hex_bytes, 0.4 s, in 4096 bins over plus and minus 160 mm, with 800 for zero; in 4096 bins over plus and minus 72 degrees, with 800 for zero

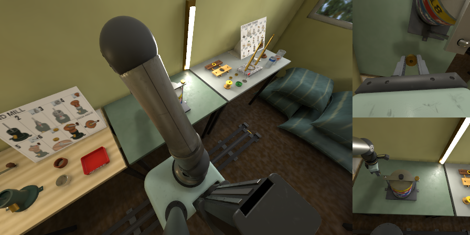R -211 555 491, 0 100 0, 78 0 -62, 27. Camera 731, 0 84 54, 100 0 0

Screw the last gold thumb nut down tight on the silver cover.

82B8676E380B802399FFF
